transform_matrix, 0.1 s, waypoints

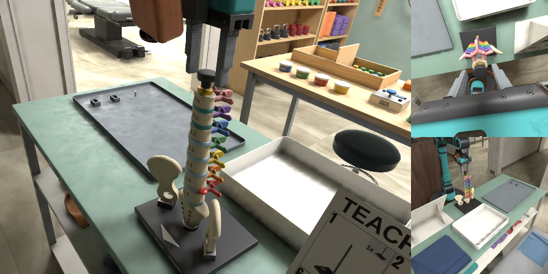R 623 -100 1114, 0 0 -100, 9 -100 0, 55. Camera 337 -446 1268, 56 65 -52, 79 -60 10
matrix: 0.996 0.092 0.001 0.623 0.092 -0.996 -0.005 -0.100 0.000 0.005 -1.000 1.114; gripper: 0.055

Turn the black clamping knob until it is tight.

matrix: 0.995 0.097 -0.002 0.623 0.097 -0.995 0.002 -0.100 -0.002 -0.003 -1.000 1.124
